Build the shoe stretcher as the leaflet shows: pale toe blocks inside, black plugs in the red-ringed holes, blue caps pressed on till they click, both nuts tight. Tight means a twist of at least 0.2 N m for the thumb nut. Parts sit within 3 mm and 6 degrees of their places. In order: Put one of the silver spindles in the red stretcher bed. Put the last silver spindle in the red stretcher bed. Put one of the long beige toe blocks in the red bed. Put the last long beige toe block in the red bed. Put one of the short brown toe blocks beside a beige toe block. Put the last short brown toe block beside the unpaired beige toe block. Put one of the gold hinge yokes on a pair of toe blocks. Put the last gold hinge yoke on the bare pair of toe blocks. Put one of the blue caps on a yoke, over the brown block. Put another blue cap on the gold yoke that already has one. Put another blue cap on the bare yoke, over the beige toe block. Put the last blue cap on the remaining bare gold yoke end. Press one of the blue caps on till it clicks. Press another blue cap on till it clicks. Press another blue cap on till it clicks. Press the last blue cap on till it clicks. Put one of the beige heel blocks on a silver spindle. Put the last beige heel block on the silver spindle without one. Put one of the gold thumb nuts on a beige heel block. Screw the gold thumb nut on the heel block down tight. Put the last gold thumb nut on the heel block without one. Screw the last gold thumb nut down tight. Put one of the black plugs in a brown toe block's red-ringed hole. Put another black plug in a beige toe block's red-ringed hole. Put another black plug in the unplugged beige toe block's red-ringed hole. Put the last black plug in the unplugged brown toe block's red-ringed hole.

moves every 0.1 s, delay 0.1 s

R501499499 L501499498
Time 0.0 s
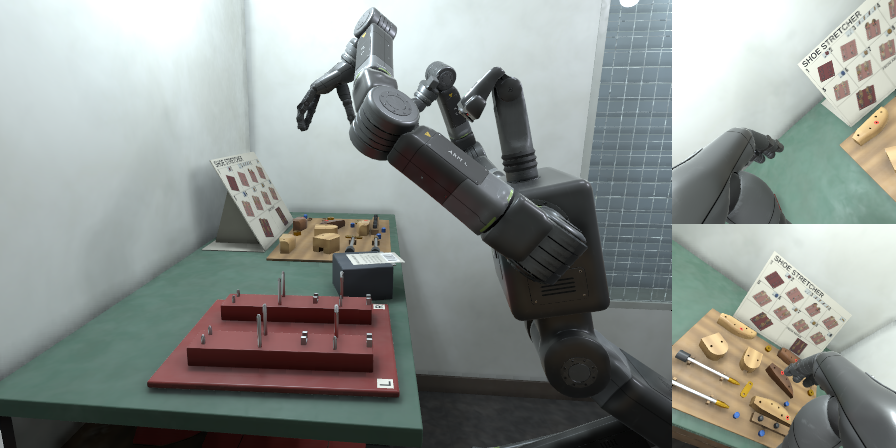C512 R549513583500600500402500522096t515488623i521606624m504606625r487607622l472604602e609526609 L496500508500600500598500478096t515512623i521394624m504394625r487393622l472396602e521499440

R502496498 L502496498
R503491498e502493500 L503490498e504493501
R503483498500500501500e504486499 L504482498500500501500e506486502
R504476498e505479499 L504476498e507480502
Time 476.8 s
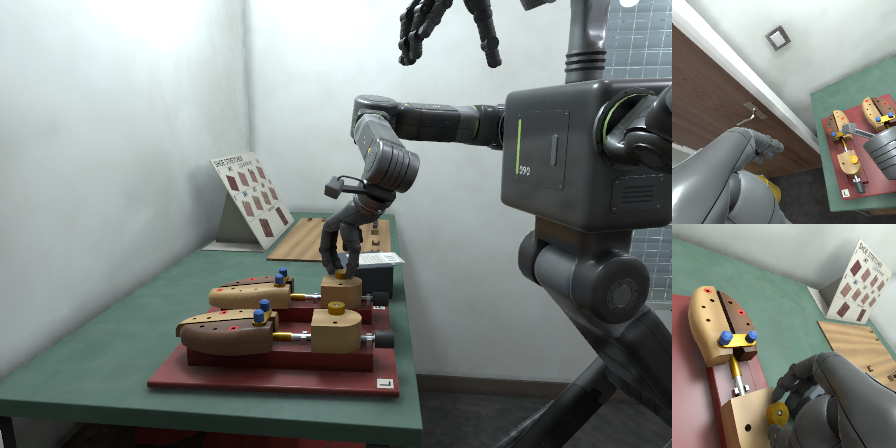C512 R503564443500600500430500572026t513525624i525566625m504566625r490543556l478541551e521495501 L537479392500600500597500526096t515512623i521394624m504394625r487393622l472396602e594466337

R501499501500445500500t501500500
R501499500500445500500t501501500r500501504l500500503
R501499501500449500500r500500502l500500502e502492544
R501498501500466500500r500500502l500500502
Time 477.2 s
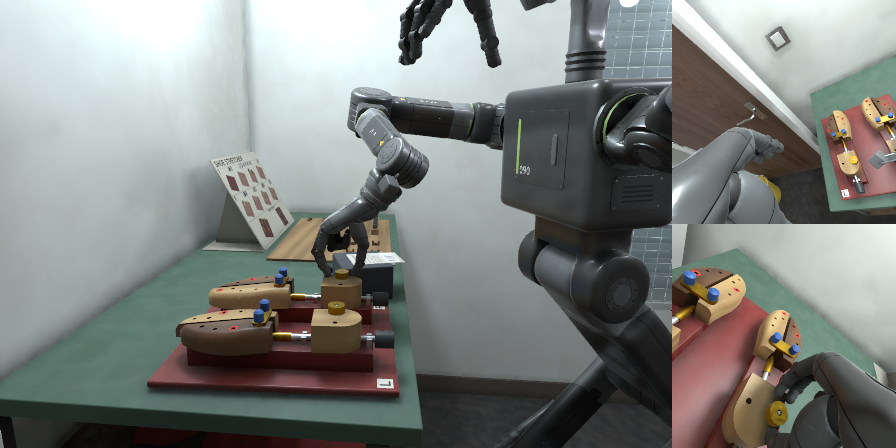C512 R503565443500600500400500505034t515522624i524571625m506571625r490541563l479539557e520491517 L537479393500600500597500526096t515512623i521394624m504394625r487393622l472396602e594466337

R501498501499486500500r500499502
R501499500499497500500
Rr500499501
hold
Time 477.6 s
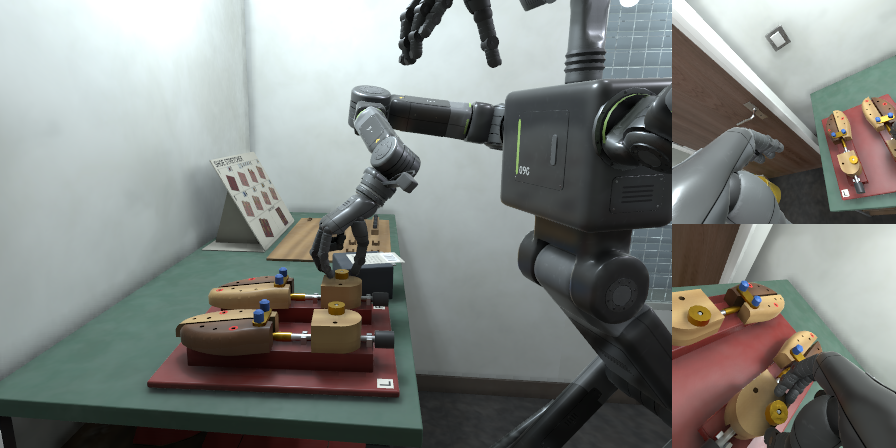C512 R504564443500600500403500474034t515522624i524571625m506571625r490541566l479539559e520490525 L537479392500600500597500526096t515512623i521394624m504394625r487393622l472396602e594466337

Rt500505500i500495500m500496500
hold
Ri500495500m500496500
Rt500504500i500494500m500496500
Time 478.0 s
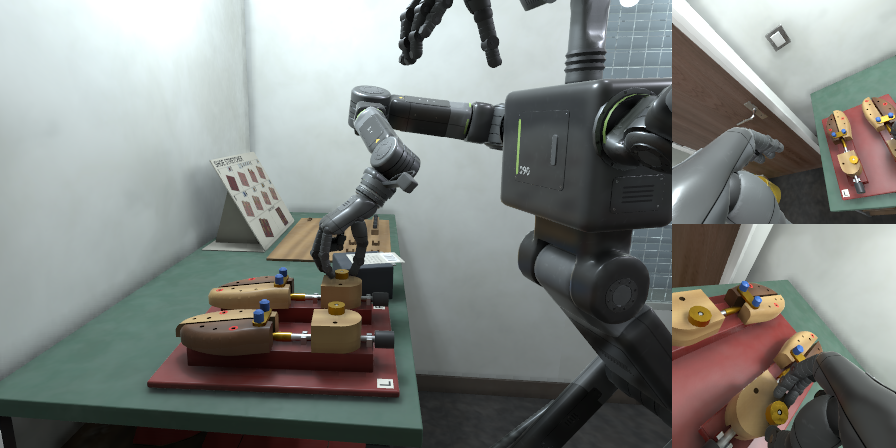C512 R504564443500600500403500474028t515525624i524567626m506568625r490540566l479539559e520490525 L537479392500600500596500526096t515512623i521394624m504394625r487393622l472396602e594466337

Rt500504500i500495500m501496500
Rt500504500i500494500m501496500
Rt500499500i499499499m500496500
Rt500502499i499497499m499500500
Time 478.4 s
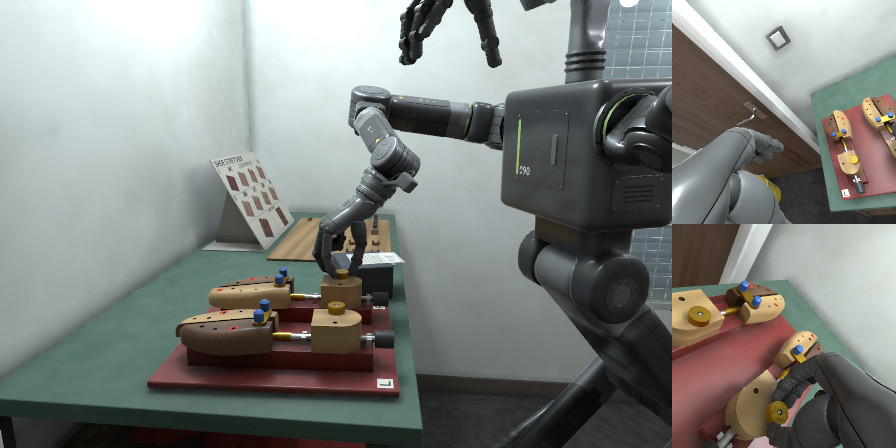C512 R504564443500600500403500474021t515528625i524563626m507564625r490540566l479539559e520490525 L537479392500600500596500526096t515512623i521394624m504394625r487393622l472396602e594466337

Rt501516495i498491497m499494497r500500498l500500499
Rt503530489i498485495m499488494r500500497l500500497
Rt505538483i497480492m500484492l501500497
Rt505536484r500500497
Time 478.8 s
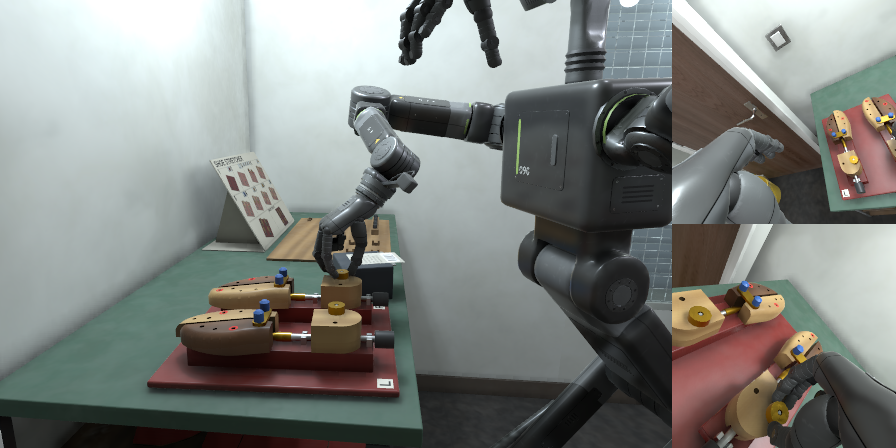C512 R504565443500600500403500474018t514529624i524562625m506563624r490540564l478540558e520490525 L537479392500600500596500526096t515512623i521394624m504394625r487393622l472396602e594466337

R500499501500507500500t504528489i497484494m500488495r500500497l501501498
R500499501500518500500t504525491i497486495m499489495l500500498
R500499501500526500500r500500497l500500498e498503478
R500499501500530500500t506527490i496486495m499488495l500500498
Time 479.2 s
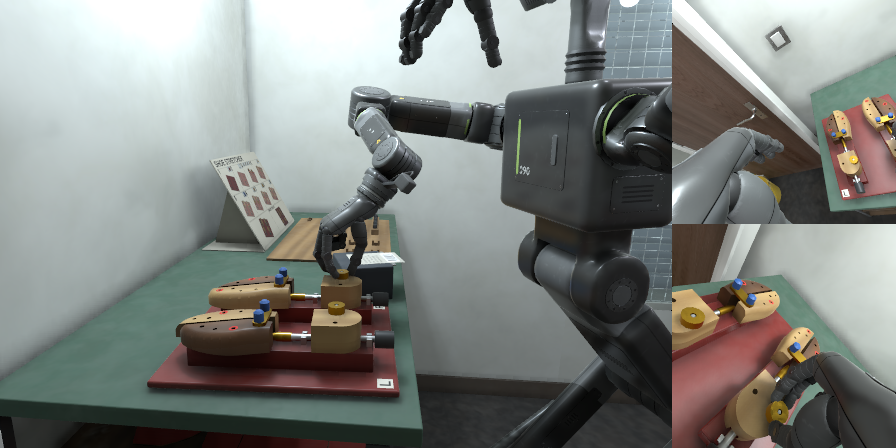C512 R504564443500600500401500484017t513530624i525561625m507563624r490540561l479540555e520491522 L537479393500600500597500526096t515512623i521394624m504394625r487393622l472396602e594466337

R500499501500531500500t507531488i496484494m499486494r500501497l500501498
R500499502500531500500t508534485i495483493m499484493l500501498e500506475
R501499502500524500500t509536484i496482493m499483492l500501498
R501499502500513500500r499501498
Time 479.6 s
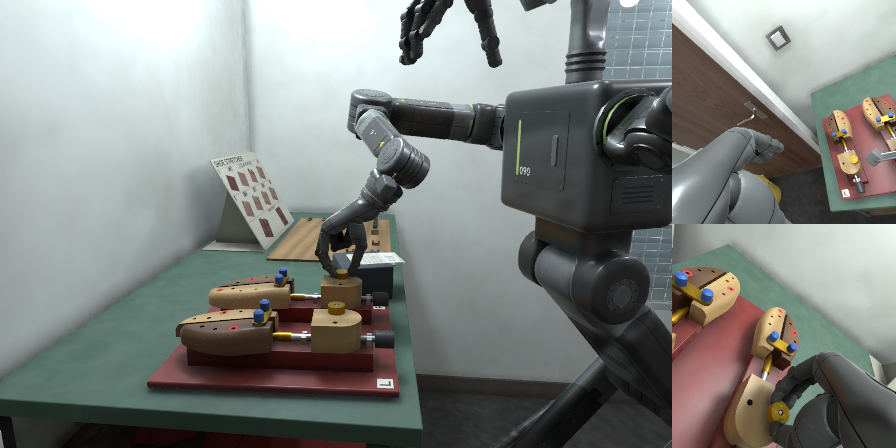C512 R504565443500600499403500525016t512530624i525560625m506563625r491541558l479541552e520493512 L537479392500600500596500526096t515512623i521394624m504394625r487393622l472396602e594466337

Rl500501499
hold
Rt510535484r500502499
R500499502501501500500
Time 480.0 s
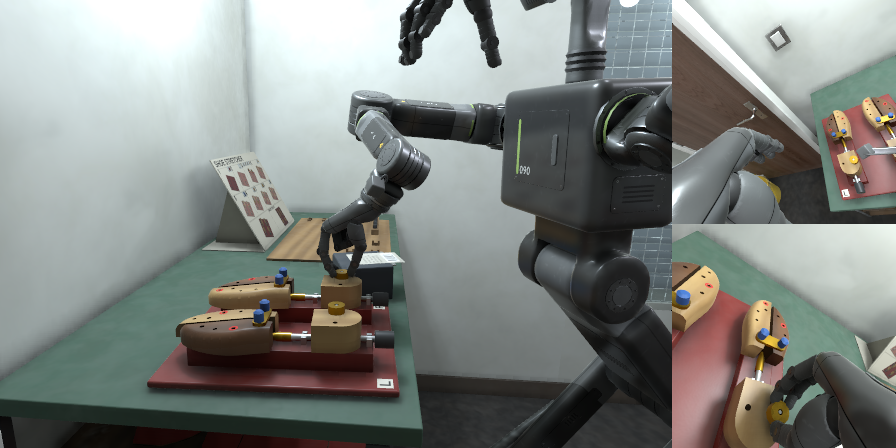C512 R504565443500600499407500536016t512531624i526560625m506563624r490541556l478542551e520493510 L537479392500600500596500526096t515512623i521394624m504394625r487393622l472396602e594466337

R500499502500506500500
R500499502500511500500
R500499502500515500500t511535483i494482492
R500499502500516500500
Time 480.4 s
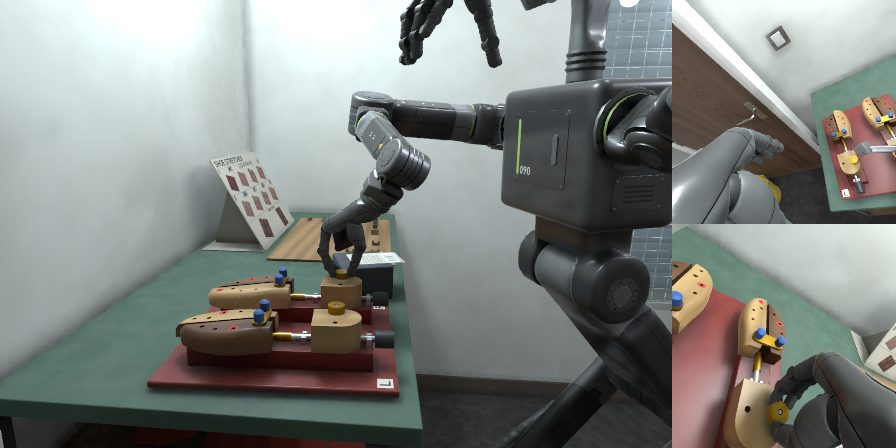C512 R504564443500600499410500543015t512531624i526560625m506563624r490543556l478542551e520494508 L537479392500600500597500526096t515512623i521394624m504394625r487393622l472396602e594466337

R501499502500516500500e502501487
R501499502500516500500
R501499502500516500500t513535483
R501499502500515500500
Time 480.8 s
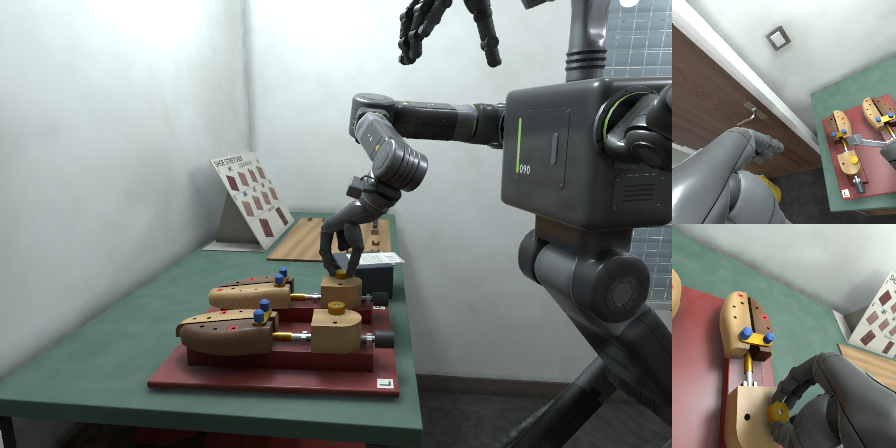C512 R503564443500600500421500561016t511530624i523561625m506562624r490543556l478542551e521495504 L537479392500600500597500526096t515512623i521394624m504394625r487393622l472396602e594465337

R501499502500510500500
hold
hold
R502499502500509499500
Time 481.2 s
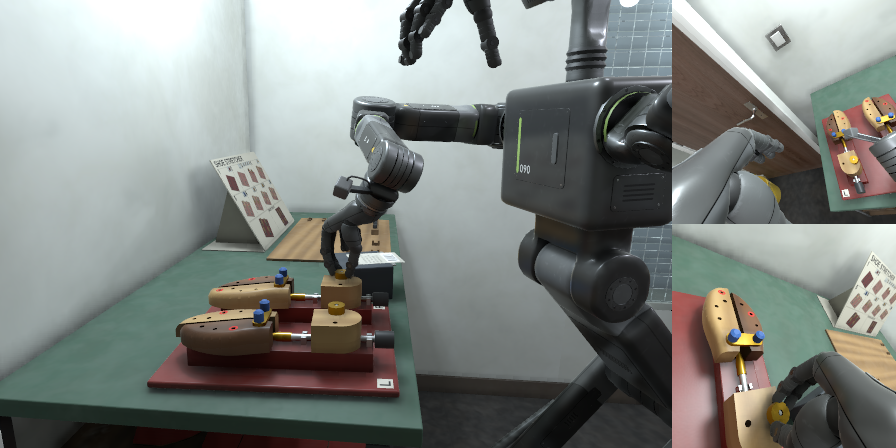C512 R503565443499600500430500571016t512530624i523561625m506562624r490543556l478542551e521497501 L537479392500600500596500526096t515512623i521394624m504394625r487393622l472396602e594465337

R502499502500516499500e502500488
R501499502500514500500
R502498502500507500500t514536483
hold
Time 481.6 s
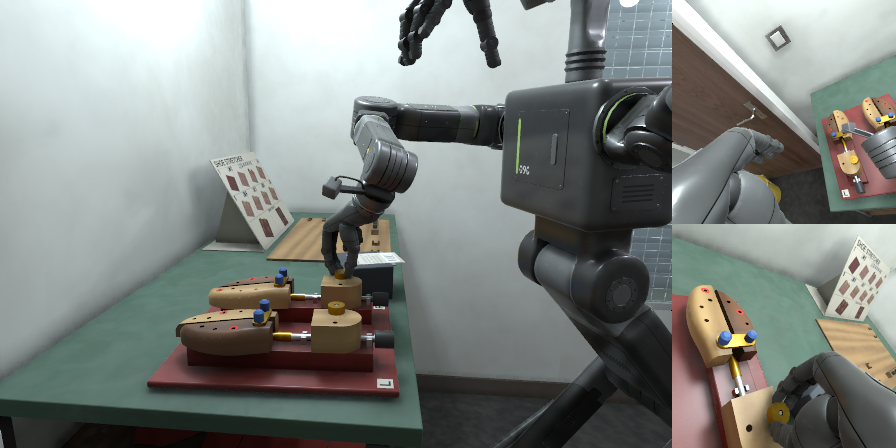C512 R503565443500600500440500580016t511530623i523561625m506563624r490543556l478542551e522497498 L536479392500600500596500526096t515512623i521394624m504394625r487393622l472396602e594466337

R502499502
hold
R501499501500500500500
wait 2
Rt516536483
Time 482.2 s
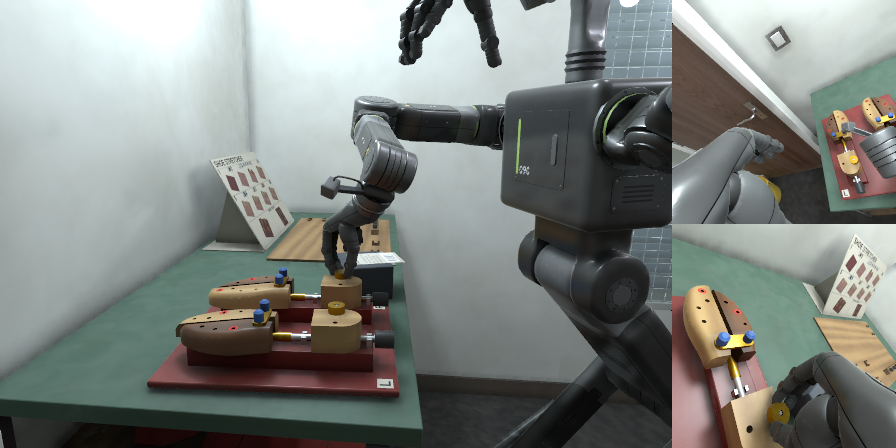C512 R503564443499600500441500581016t512530624i523561625m506563625r490543556l478542551e522497498 L537479392500600500597500526096t515512623i521394624m504394625r487393622l472396602e594465337

R501499501500500500500
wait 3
Rt511526490i498486495m499488495
Rt503508498i500496499m500496499
Rt500499500i500501500m500501500
Rt500499500i499502500
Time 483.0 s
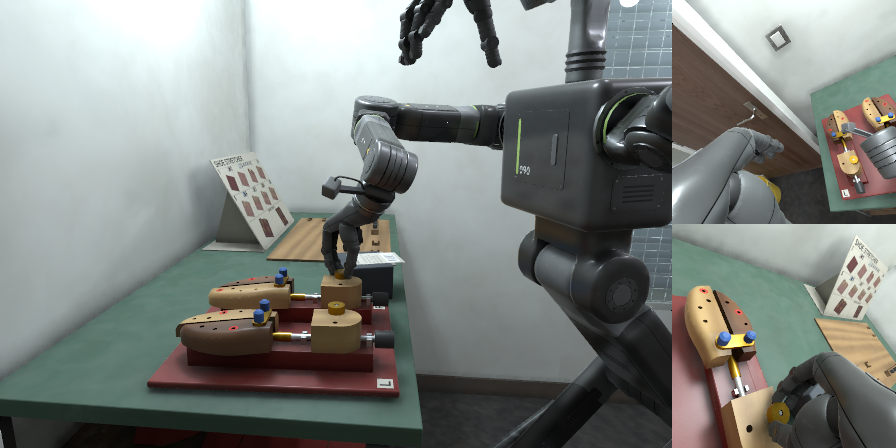C512 R503564443499600500440500580017t513530624i523561625m505563625r490543556l478542551e522497498 L537479392500600500597500526096t515512623i521394624m504394625r487393622l472396602e594466337

Rt501499500i499502500m500502500
Rt501498500i499502500m500502500
Rt502494500i500506500m500506500r500499502l500499501
Rt502492500i501510499m500509500r500498504l500498504
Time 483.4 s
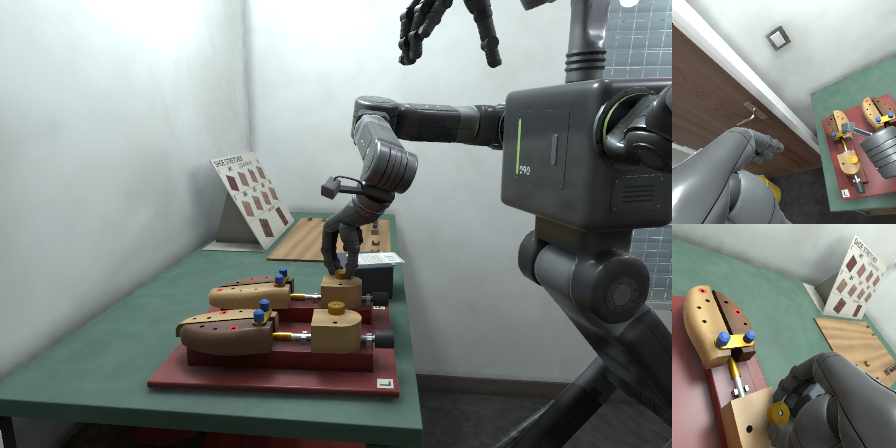C512 R503564443499600500441500581023t513527624i523564626m506565625r490543556l478542551e522497498 L537479392500600500597500526096t515512623i521394624m504394625r487393622l472396602e594466337

Rt502494500m500506500r500499503l501497504
Rt501498500i501504500r500499506l501499505
R500496501
R500486502l500500503e501486499
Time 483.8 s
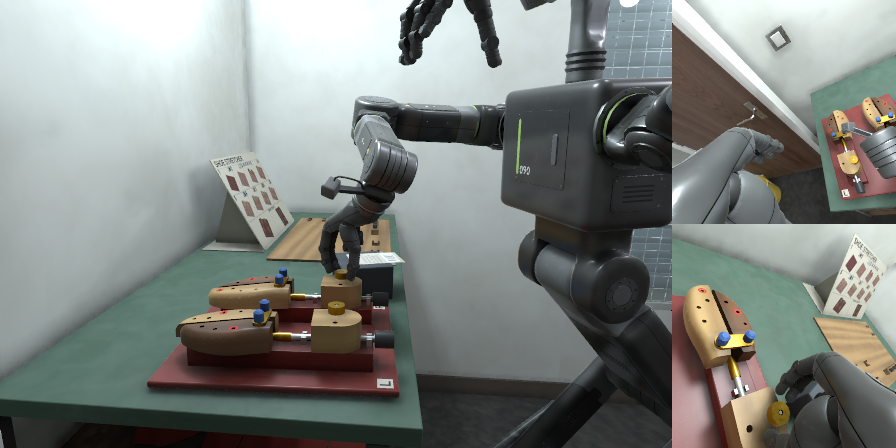C512 R503565443500600500441500581038t515520624i524573625m506573625r490541560l479539555e522497498 L537479392500600500596500526096t515512623i521394624m504394625r487393622l472396602e594466337

R501475502r500500502e502476501
R501472502r500500502l500500502e503473500
R501476501e503478500
R501486501r500500502e503485498
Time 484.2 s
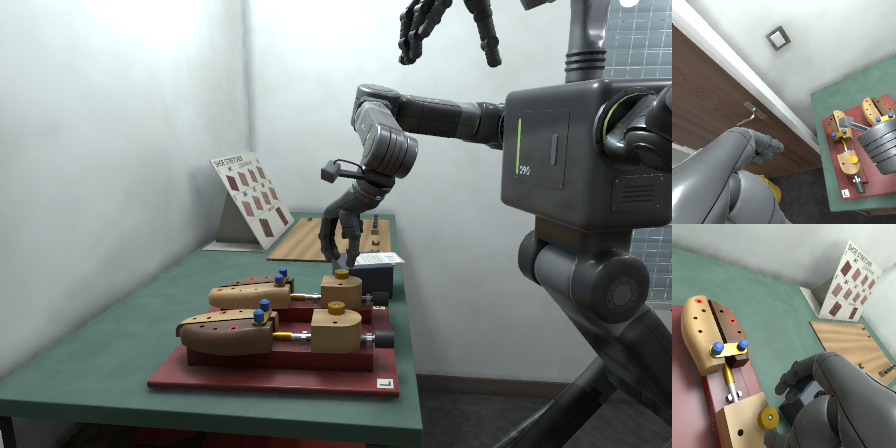C512 R503557443499600500441500581037t515520624i524573625m506573625r490541564l478539558e522490498 L537479392500600500597500526096t515512623i521394624m504394625r487393622l472396602e594466337

Rr500499501
hold
hold
hold
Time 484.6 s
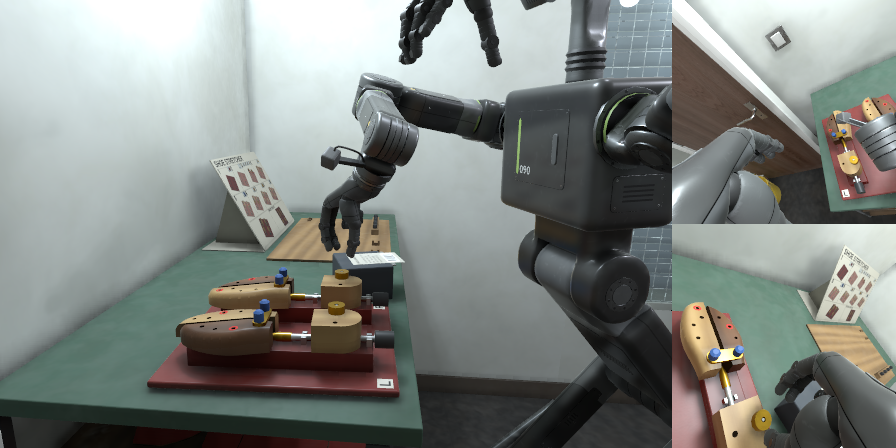C512 R503554443500600500441500581037t515520624i524573625m506573625r490540566l478539559e523486498 L537479392500600500597500526096t515512623i521394624m504394625r487393622l472396602e594465337

Rt500499501i500502501m500499500
Rt500491502i498511502m500489494
Rt500480501i496521501m499476477
Rt500473499i495527498m500473458
Rt500476497i494522496m501482461
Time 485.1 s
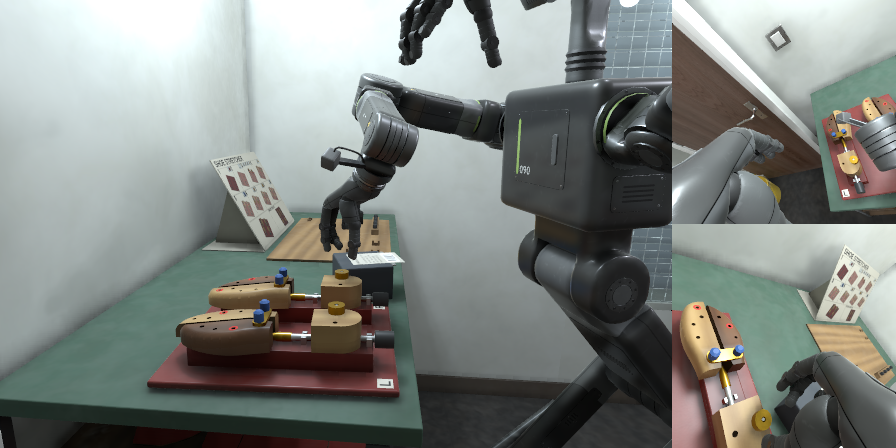C512 R503554443500600500441500581045t515512626i522584627m505560617r490540566l478539559e523486498 L537479392500600500596500526096t515512623i521394624m504394625r487393622l472396602e594466337

Ri495512497m501494477
Rm500500489
hold
Rt500502500
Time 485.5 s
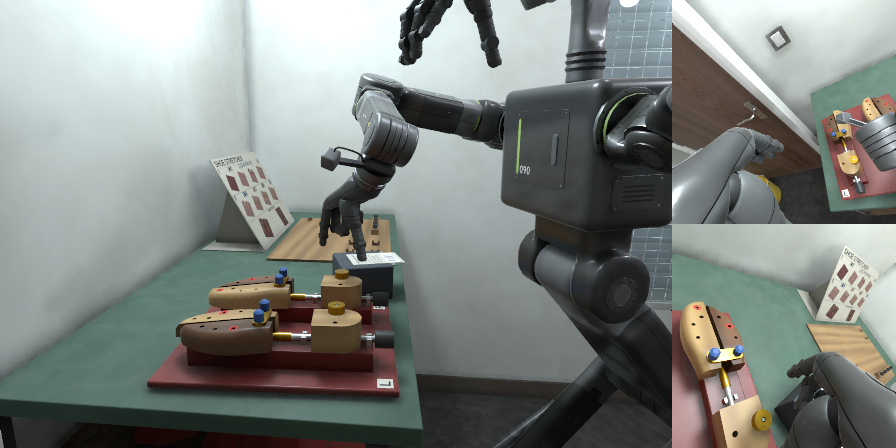C512 R503554443499600500441500581071t515489623i516606624m506543578r490540566l478540559e523486498 L537479392500600500596500526096t515512623i521394624m504394625r487393622l472396602e594466337

R500499511500499500500t500511502i499494502
R499499526500496500500t501516502i500489502
R497500542499494500500t501515501i500488501
R497500553499492500500t500511500i500489500
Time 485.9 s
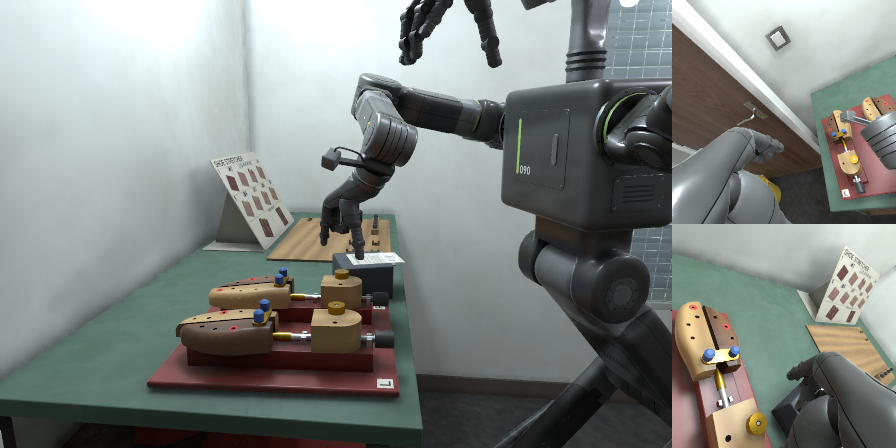C512 R503554447500600500439500579059t515497625i515600625m506544575r490540566l478540559e522485502 L537479392500600501597500526096t515512623i521394624m504394625r487393622l472396602e594466337

R497501559500491500500t500509499i500490499e501491559
R497501561500490500500t500512500i500488500e506490561
R497501561500490500500t500514500i500488500
R497500560500491500500i500487500
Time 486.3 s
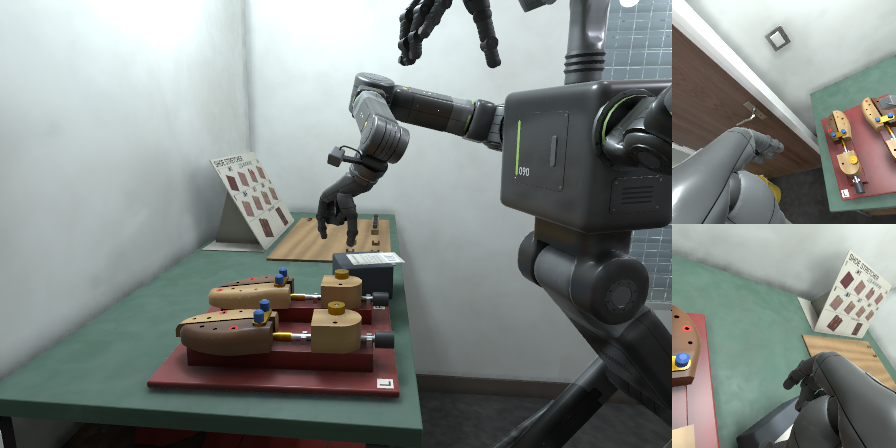C512 R501555469499600499430500572038t515511624i515585625m506544575r490540566l478540559e522482525 L537479393500600500597500526096t515512623i521394624m504394625r487393622l472396602e594466337

R497502561501491500500t500509500i500488500
R497502560501491500500t500501500i500494500e525500562
R498502560500491500500t501509498i501490498m500500498r500500499l501500499e532500563
R499502560500491500500t500501500i500498500m501500500r500501500l501500500e538505563
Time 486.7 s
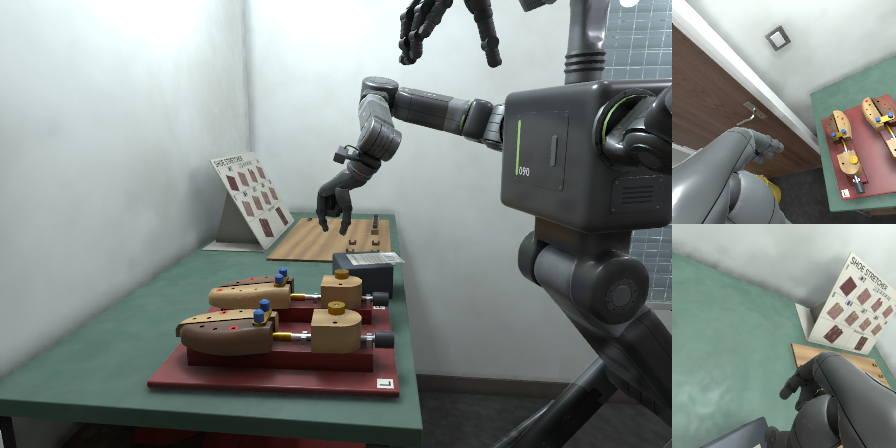C512 R499556493499600499421500562019t515523625i515571625m506544575r490540566l478540559e529482551 L537479393500600500597500526096t515512623i521394624m504394625r487393622l472396602e594466337

R501502560500491500500t500503500i500496500e544509560
R502501561500490500500t500508499i500493499m500500499r500500499e551512557
R504501559500490500500t502523493i503477493m500500497r500500497l500500498e557522555
R505501559500490500500t500504499i500497499m499500500r500499500l500499500e562531550
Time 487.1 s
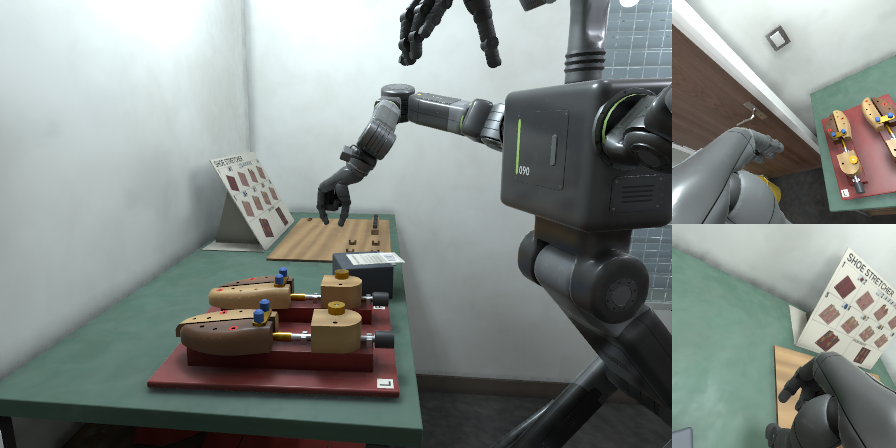C512 R499557516500600499414500551012t516528624i516566625m507543574r490541566l479540559e546485575 L537479393500600500597500526096t515512623i521394624m504394625r487393622l472396602e594466337

R507502560501491500500t499492502i499508502r500500501e566532543
R509502561501491500500i498513504l500500502e570529535
R511502560500490500500m500500501
R512502558500490501500
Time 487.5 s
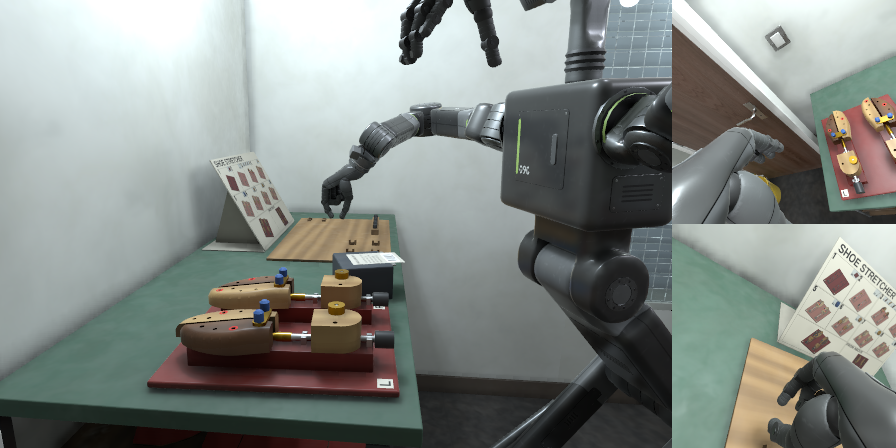C512 R501557540500600499408501539009t515529624i516564625m506544574r490540566l479539559e572496593 L537479393500600500597500526096t515512623i521394624m504394625r487393622l472396602e595466337

R514502558500490501500
R515502557501490500500e561529504
R517501557501490500500e553527498
R518501555500491500500e547523495
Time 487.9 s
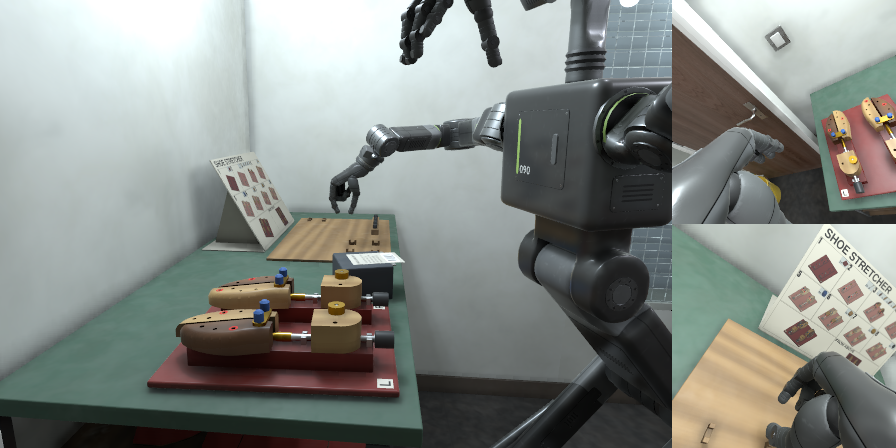C512 R506558564500600499404500526013t515527625i515566625m506544574r490540566l479539560e598508599 L537479393500600500597500526096t515512623i521394624m504394625r487393622l472396602e595466337

R520502555500491500500e541518493
R521502555501490500500e537512493
R522502554501490500500e528509493
R523501554501490500500e523508493
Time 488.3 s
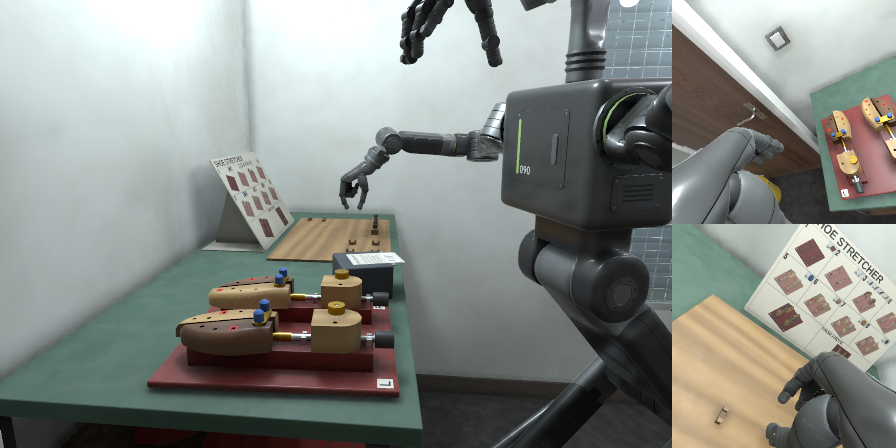C512 R514559586500600499401500514013t515527625i515566625m506544574r490540566l479539560e615515596 L537479393500600500596500526096t515512623i521394624m504394625r487393622l472396602e595466337

R523501554500490500500e517508494
R523502553500490500500e509507496
R524503554501490499500e505507497
R523502553501490500500
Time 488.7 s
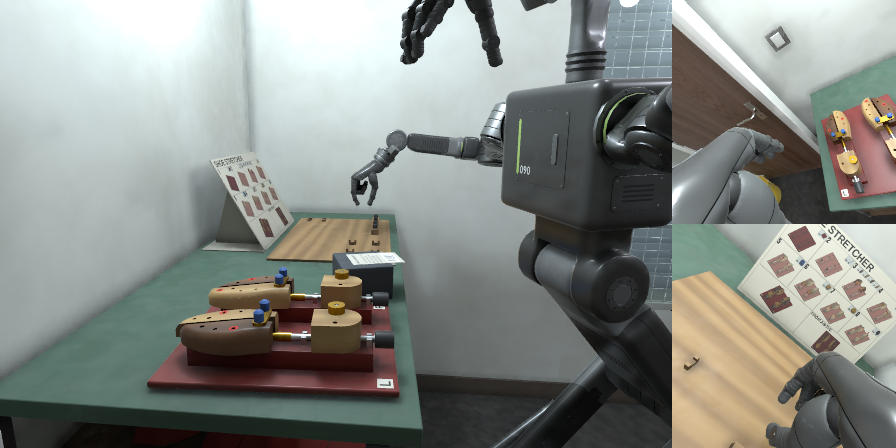C512 R523560608500600499400500501013t515527625i515566625m506544574r490540566l479539560e623519594 L537479393500600500597500526096t515512623i521394624m504394625r487393622l472396602e594466337

R523506553501491500500
R521513550501491500500
R517520539501493499500
R510524524501495499500
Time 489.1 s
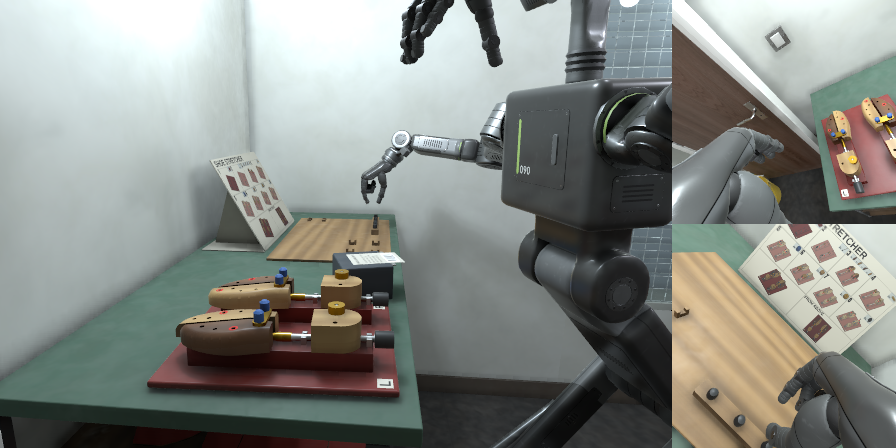C512 R533563629499600499401499488013t515527625i515566625m506544574r490540566l479539560e621520594 L537478393500600500597500526096t515512623i521394624m504394625r487393622l472396602e595466337

R505519511
R501509503501499500500
hold
hold
